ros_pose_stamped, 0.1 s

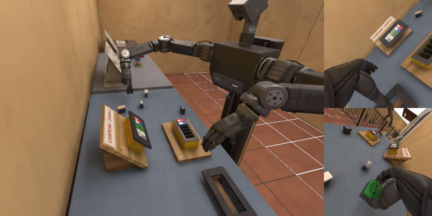R 507 -426 91, 0 0 -100, 32 95 0, 38, tips 13 13 104, 20 64 105, 6 64 105, -8 34 48, -18 34 43. L 500 280 172, 0 0 -100, -91 41 0, 81, tips 13 10 103, 18 -89 104, 3 -90 105, -11 -90 102, -24 -88 86. Base. Camera 888 514 539, -49 -71 -51, -84 54 4
right_pose: {position: {x: 0.5066, y: -0.4255, z: 0.0908}, orientation: {x: 0.164, y: 0.986, z: -0.001, w: 0.002}}
right_gripper: {position: 0.0385}
right_thumb: {thumb_x: 0.0131, thumb_y: 0.0127, thumb_z: 0.1045}
right_index: {index_x: 0.0204, index_y: 0.0637, index_z: 0.1052}
right_middle: {middle_x: 0.0060, middle_y: 0.0637, middle_z: 0.1049}
right_ring: {ring_x: -0.0080, ring_y: 0.0343, ring_z: 0.0481}
right_little: {little_x: -0.0181, little_y: 0.0341, little_z: 0.0431}
left_pose: {position: {x: 0.5002, y: 0.2796, z: 0.1719}, orientation: {x: 0.544, y: -0.839, z: -0.001, w: 0.000}}
left_gripper: {position: 0.0806}
left_thumb: {thumb_x: 0.0126, thumb_y: 0.0103, thumb_z: 0.1033}
left_index: {index_x: 0.0177, index_y: -0.0890, index_z: 0.1043}
left_middle: {middle_x: 0.0033, middle_y: -0.0895, middle_z: 0.1052}
left_ring: {ring_x: -0.0105, ring_y: -0.0901, ring_z: 0.1021}
left_little: {little_x: -0.0237, little_y: -0.0879, little_z: 0.0857}
base: {forward: 0.0000, left: 0.0000, turn_left: 0.000}

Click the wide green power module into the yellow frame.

right_pose: {position: {x: 0.4933, y: -0.3851, z: 0.1130}, orientation: {x: 0.228, y: 0.974, z: -0.001, w: 0.002}}
right_gripper: {position: 0.0239}
right_thumb: {thumb_x: 0.0147, thumb_y: 0.0366, thumb_z: 0.0990}
right_index: {index_x: 0.0189, index_y: 0.0510, index_z: 0.1022}
right_middle: {middle_x: 0.0052, middle_y: 0.0516, middle_z: 0.1015}
right_ring: {ring_x: -0.0090, ring_y: 0.0353, ring_z: 0.0471}
right_little: {little_x: -0.0181, little_y: 0.0351, little_z: 0.0431}
left_pose: {position: {x: 0.5000, y: 0.2798, z: 0.1720}, orientation: {x: 0.544, y: -0.839, z: -0.001, w: 0.000}}
base: {forward: 0.0000, left: 0.0002, turn_left: 0.000}
